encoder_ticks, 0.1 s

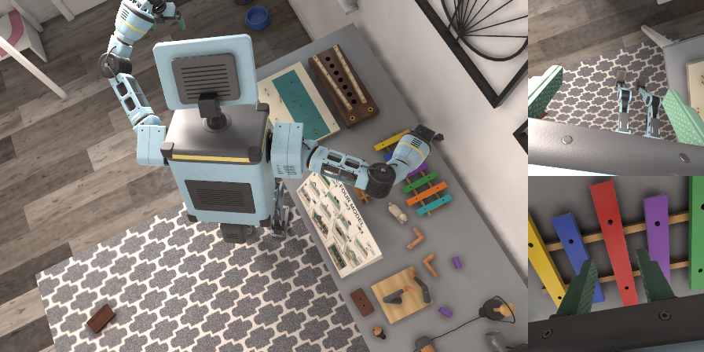R joints 101 115 -107 86 -84 66 28, 158 -736 73, 0 0 -100, -85 -52 0, 44. L joints 127 39 -78 75 97 -115 39, 544 286 408, 0 0 -100, 0 -100 0, 110. Torso joints 458. Base. Camera -532 -401 1926, 29 15 -95, 9 -99 -12
3198,3353,835,3022,1094,2796,2363,44,3491,2489,1162,2899,3156,741,2492,110,458,0,0,2048

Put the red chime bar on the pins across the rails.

3191,3358,803,3043,1091,2758,2376,44,3491,2489,1163,2899,3156,740,2493,110,458,0,0,2048
